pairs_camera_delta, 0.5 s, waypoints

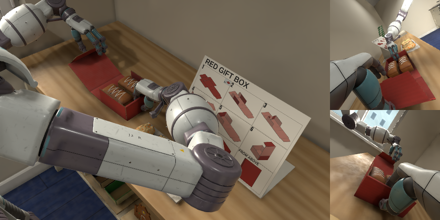R -97 -29 1342, -27 43 86, -57 -79 21, 8, tips 21 38 153, 29 65 154, 6 68 154. L -314 -257 1468, 32 81 49, -78 -6 62, 84, tips 20 -4 152, 30 -108 155, 6 -109 154. Base. Camera 938, 0 -73 -68

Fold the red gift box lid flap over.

R: position x=-1 y=-1 z=+1 rotation rx=+0.3 ry=-0.2 rz=+0.2 grip=-8 thumb thumb_x=+1 thumb_y=+12 thumb_z=-3 index index_x=+0 index_y=-6 index_z=-2 middle middle_x=+0 middle_y=-2 middle_z=-1 | L: position x=+58 y=-4 z=-80 rotation rx=-0.8 ry=+0.3 rz=-0.6 grip=-12 thumb thumb_x=+3 thumb_y=-12 thumb_z=+1 index index_x=+0 index_y=+0 index_z=+0 middle middle_x=+0 middle_y=+0 middle_z=+0 | base forward=+0 left=+0 turn_left=+0.0
